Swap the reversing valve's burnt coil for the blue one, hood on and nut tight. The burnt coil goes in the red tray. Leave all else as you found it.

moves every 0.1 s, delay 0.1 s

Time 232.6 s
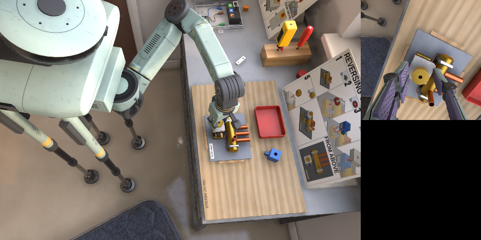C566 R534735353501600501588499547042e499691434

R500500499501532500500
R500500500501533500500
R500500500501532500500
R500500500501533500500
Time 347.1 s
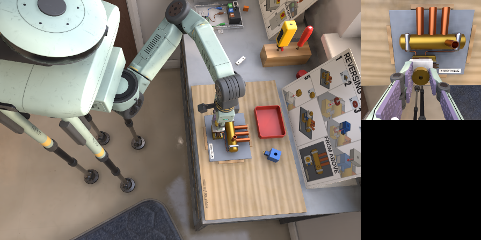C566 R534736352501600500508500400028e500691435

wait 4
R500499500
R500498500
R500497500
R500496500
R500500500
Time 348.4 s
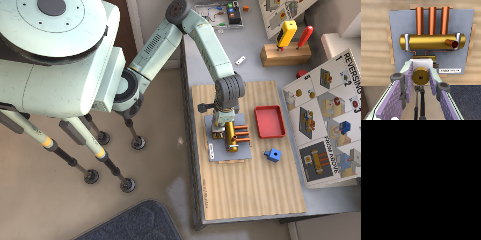C566 R534736352501600500506500400027e500692435

hold
R500499500500498500492
R500499500500495500500
R500500500500494500500
R500500500500495500500
R500500500499495500500
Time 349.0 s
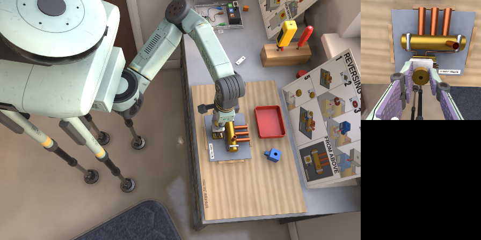C566 R534735352501600500512500401027e500691434

R500500500499494500500
R500500500500494500500
R500500500500495500500
R500499500500495500500
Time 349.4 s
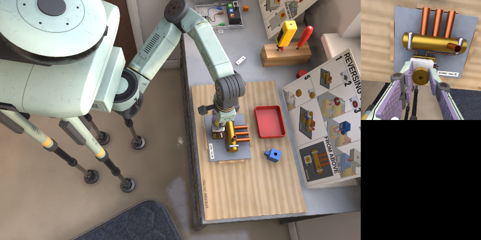C566 R534736352501600500519499402027e499690435

R500499500500494500500
R500500500500494500500
R500500500500494500500
R500500500500495500500
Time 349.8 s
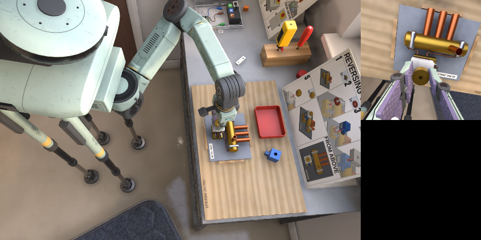C566 R534735352501600500527500404027e498689434

R500500500500495500500e503505500
R500500500500495500500e506509501
R500500500500494500500e506509501
R500500500500494500500
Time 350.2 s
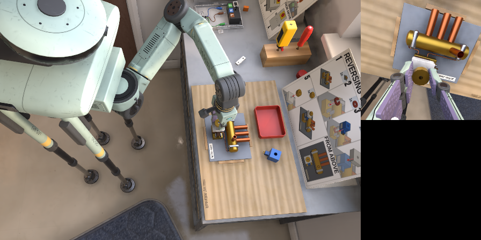C566 R534735353501600500535500406027e499690435

R500500500500495500500
R500500500500497500500
hold
hold
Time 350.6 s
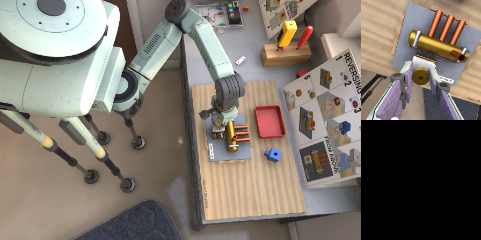C566 R534735353501600500541500409027e500691435

R500499500
R500498500
R500497500
R500497500
R500497500
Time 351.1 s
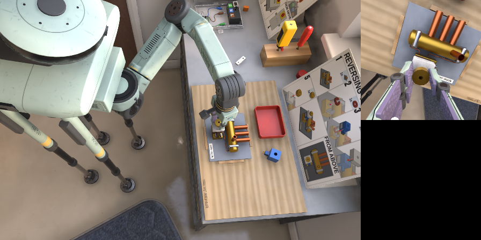C566 R534735353501600500541500409027e499691435

R500497499
R500497499
hold
R500498500
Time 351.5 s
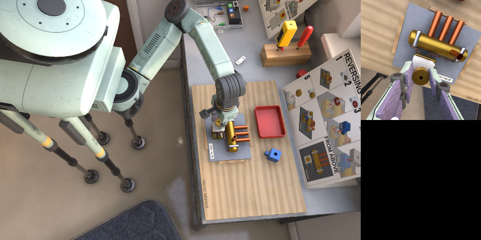C566 R534734352501600500541500409027e499690434

R500497500
R500497500
R500497500
R500497500
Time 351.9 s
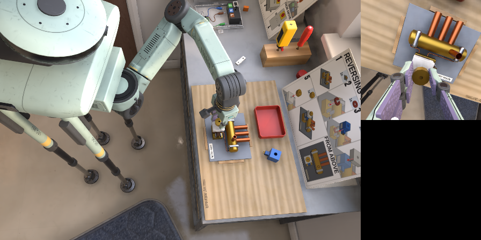C566 R534733352501600500541500409027e499690434

R500497500
R500498500
R500498500
R500498500
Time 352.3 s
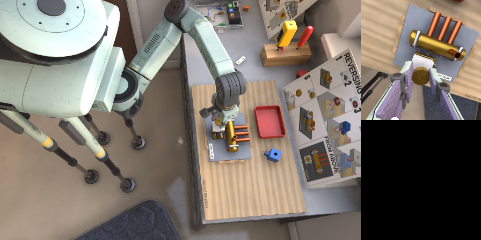C566 R534732352501600500541500409027e499689434

hold
hold
hold
R500493500
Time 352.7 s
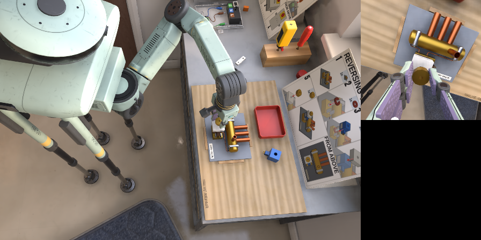C566 R534731352501600500541500409027e499689434

R501486501500499500500
R500489506500493500500
R499497512500487500500
R498501516500483500500
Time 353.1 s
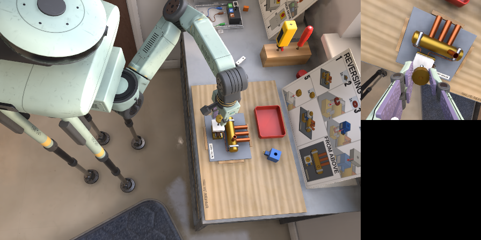C566 R534728354501600500547500412027e498687434

R498500516500482501500
R498500516500483501500
R498500516500483500500
R498501516500483500500e487502509
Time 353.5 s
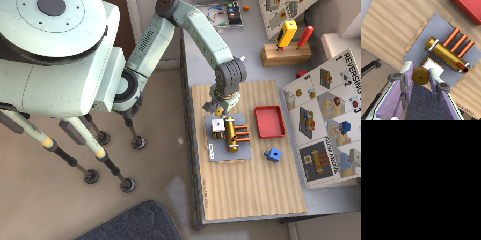C566 R533728361500600500567500426027e492686438

R499500515500483500500e493509509
R500501515500483501500
R499500516500483501500
R499500516500483500500
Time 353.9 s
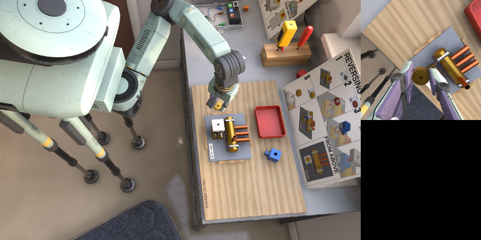C566 R533728367500600500583500445027e487688441

R499500514501483500500
R500501514501483500500e492504507
R500502515500483500500e496513509
R500507516500483500500
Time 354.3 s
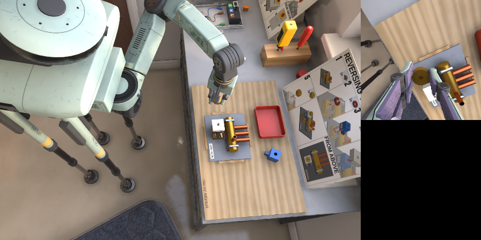C566 R532728373500600500593500464027e482688444

R499513516500484500500
R498515516500484500500
R498516517500484500500
R499516516500484500500
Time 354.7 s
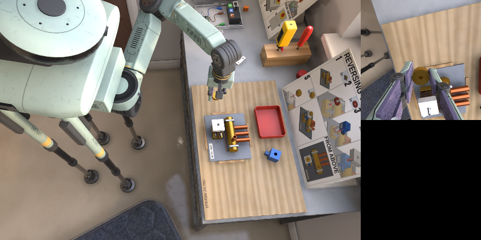C566 R532734380500600500600500491027e477691448

R499516515500486500500
R499517510500491500500
R499519504
R499521500
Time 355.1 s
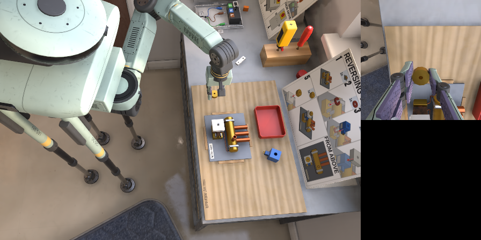C566 R531741385500600500600500508027e471693451

R500521500
R500522500
R500519500
R500512500
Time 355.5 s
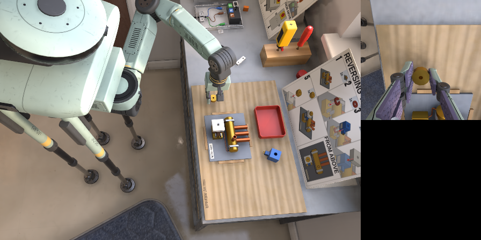C566 R532750385500600500600500507027e472697452

hold
R500500500
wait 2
R500500500
R500501500
R501502500
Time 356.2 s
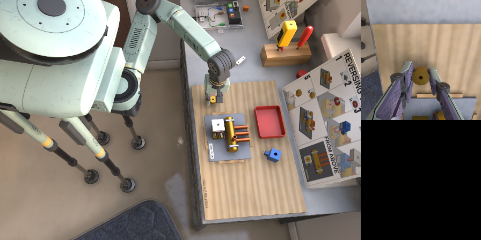C566 R531752385500600500600500507027e472698453

hold
R500502499
hold
R500502500
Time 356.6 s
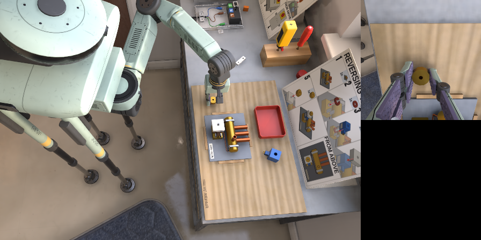C566 R532753385500600500600500507027e472699453

R500502500
R500502500
R500502500
R500502500
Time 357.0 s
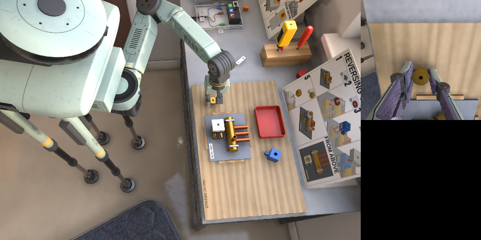C566 R532754385500600500600500507027e472699453

R500502500
R500500500
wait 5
R500500500500499500516
hold
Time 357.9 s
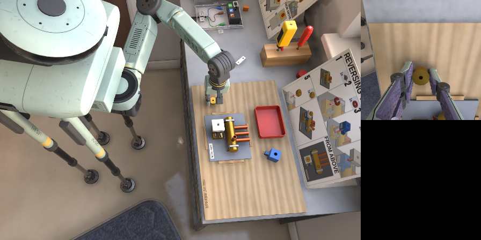C566 R532754385500600500600500507027e472699453

R500500500500500500500
hold
hold
hold
R500497500
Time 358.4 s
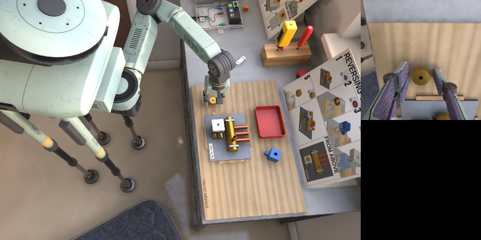C566 R532754385500600500600500508043e472699453

R499490500
R499484500
R500482500
R501486500
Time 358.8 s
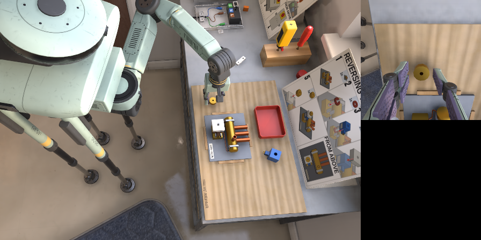C566 R531749385500600500600500508043e472698453

R500492499
hold
R500500500
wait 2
R501488493500500500514
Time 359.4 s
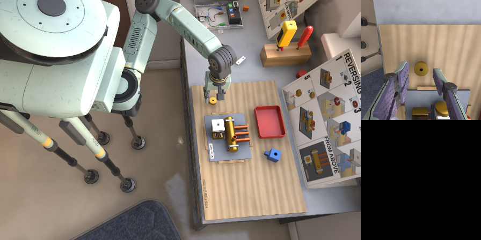C566 R532747385500600500600500508043e472696452

R501475486
R501468482
R501469481e517489489
R502474474e527496487
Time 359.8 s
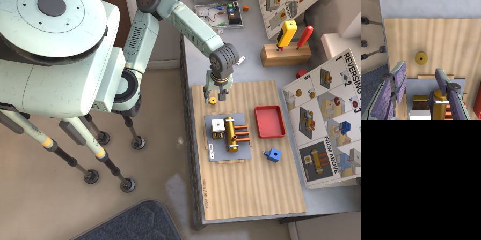C566 R532738380500600500600500508056e475691449

R503481467
R503486463
R503487464e529490478
R502494468e531503482
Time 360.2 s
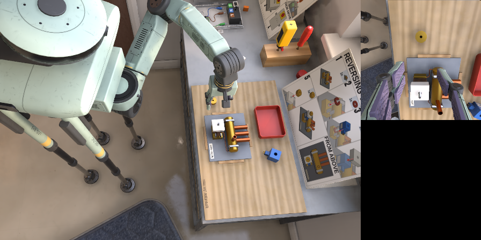C566 R533729368500600500600500508057e485687442

R503503474
R502507477
R501506479
R501504486
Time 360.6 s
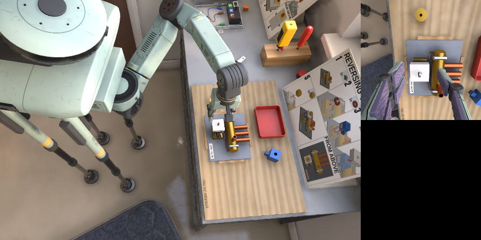C566 R534729356500600500600500508057e496687435

R501502495
hold
hold
R498509501
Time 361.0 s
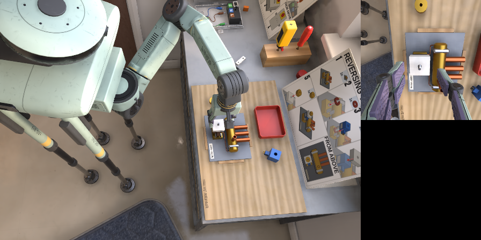C566 R534730352500600500600500508057e498686433

R497517501500499499500
R498520501
R500517501
R500516500
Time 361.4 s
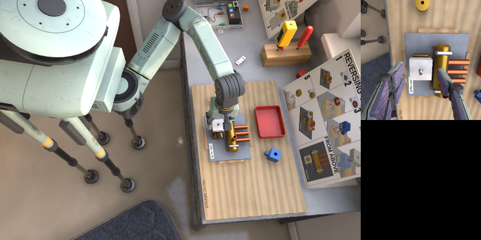C566 R534735353501600500600499509057e498688435

R500514500
R500508500
hold
R500500500
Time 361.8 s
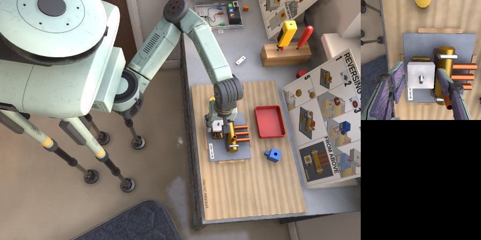C566 R534741353501600500600499509057e498691435

hold
R500500500500500500481
hold
hold
hold
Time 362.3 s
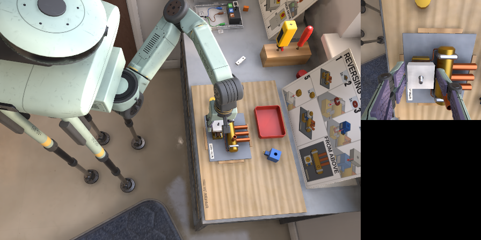C566 R534741353501600500600499509051e498691435

hold
hold
hold
hold
R500498500
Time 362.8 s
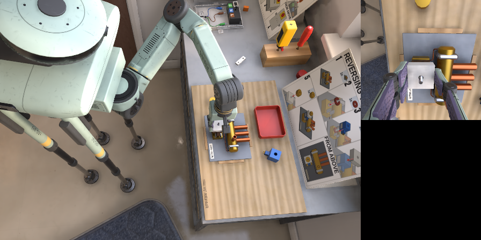C566 R534741353501600500600499509043e498691435

R500496500
R500494500
R499494500
R499494500
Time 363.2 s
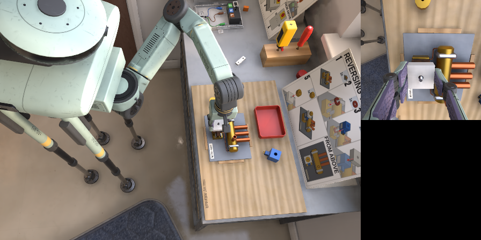C566 R534739353501600500600499509043e498690435

R500495501
R500495501
R499494500
R499494500
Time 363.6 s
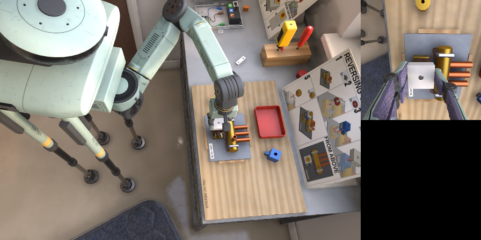C566 R533737353501600500600499509043e498689435

R500494500
R501495500
R500495500
R500495500
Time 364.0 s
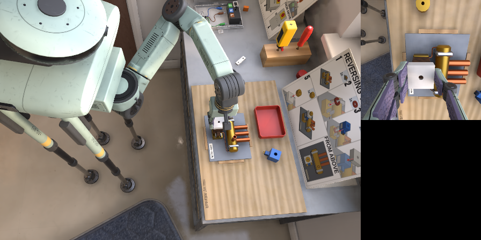C566 R533734353501600500600499509043e497688435

R500494500
R500493500
R500494500
R500494500
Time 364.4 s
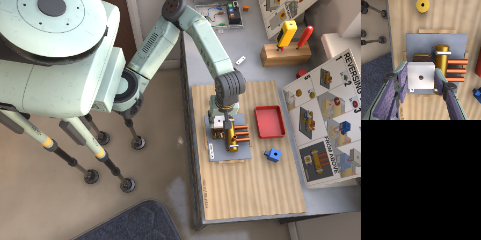C566 R533732353501600500600499509043e497687434

R500494500
R500496500
hold
R500500500
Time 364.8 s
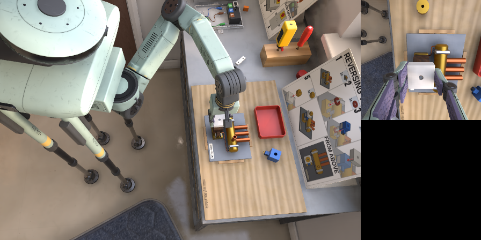C566 R533730353501600500600499509043e497687434

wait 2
R504498509
R509497518500501501500
R512496522
R512498522
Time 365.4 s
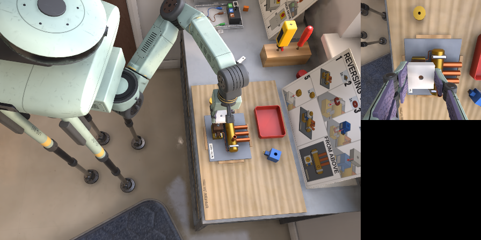C566 R536729358500600500600500508043e496688436

R513502524500500500500
R515507527
R516510528
R516511529
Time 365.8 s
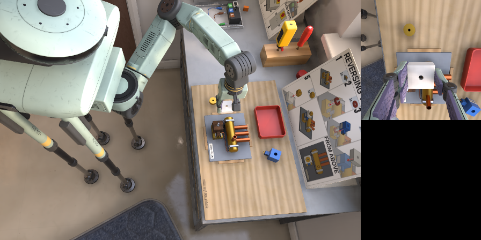C566 R541730368499600499600501508043e493692440

R516510529
R516511529
R514514526
R512518522
